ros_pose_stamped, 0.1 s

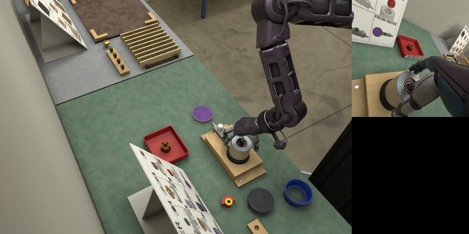R 448 -188 99, -1 0 -100, 67 -74 -1, 81, tips 13 -8 104, 20 85 105, 5 86 105, -8 35 51, -19 34 46. Base. Camera 871 156 861, -31 -55 -78, -87 49 0
pose: {position: {x: 0.4483, y: -0.1884, z: 0.0988}, orientation: {x: -0.933, y: -0.359, z: 0.002, w: 0.003}}
gripper: {position: 0.0806}
thumb: {thumb_x: 0.0126, thumb_y: -0.0082, thumb_z: 0.1037}
index: {index_x: 0.0200, index_y: 0.0851, index_z: 0.1053}
middle: {middle_x: 0.0054, middle_y: 0.0865, middle_z: 0.1050}
ring: {ring_x: -0.0084, ring_y: 0.0348, ring_z: 0.0508}
little: {little_x: -0.0187, little_y: 0.0342, little_z: 0.0460}
base: {forward: 0.0000, left: 0.0000, turn_left: 0.000}

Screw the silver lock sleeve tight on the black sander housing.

pose: {position: {x: 0.4470, y: -0.1889, z: 0.0983}, orientation: {x: -0.801, y: -0.599, z: 0.003, w: 0.003}}
thumb: {thumb_x: 0.0124, thumb_y: -0.0077, thumb_z: 0.1044}
index: {index_x: 0.0200, index_y: 0.0866, index_z: 0.1055}
middle: {middle_x: 0.0051, middle_y: 0.0864, middle_z: 0.1056}
ring: {ring_x: -0.0084, ring_y: 0.0328, ring_z: 0.0538}
little: {little_x: -0.0176, little_y: 0.0325, little_z: 0.0483}
base: {forward: 0.0001, left: 0.0000, turn_left: 0.000}
